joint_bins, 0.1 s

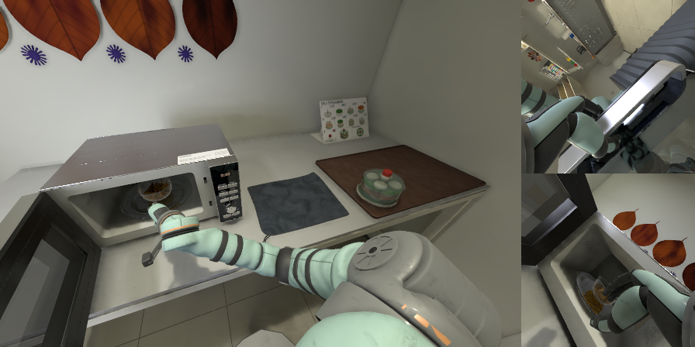R joints 31 9 -34 109 8 -85 65, 522 -21 1139, 52 6 -85, 84 11 53, 35, tips 13 16 105, 18 63 105, 4 63 106. L joints 32 79 -53 92 -71 137 -74, 279 291 1158, -5 -100 -6, 100 -5 0, 16, tips 13 -27 103, 16 -54 104, 3 -57 105. Torso joints 421. Base. Head -38 36. Camera 66 -50 1569, 63 -50 -59, -62 -79 1

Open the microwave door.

128 128 128 128 128 128 128 110 128 128 128 128 128 128 128 128 128 128 128 128 127 127 130 126 64 128 129 128 129 127 128 128 128 128 128 128 128 128 128 128
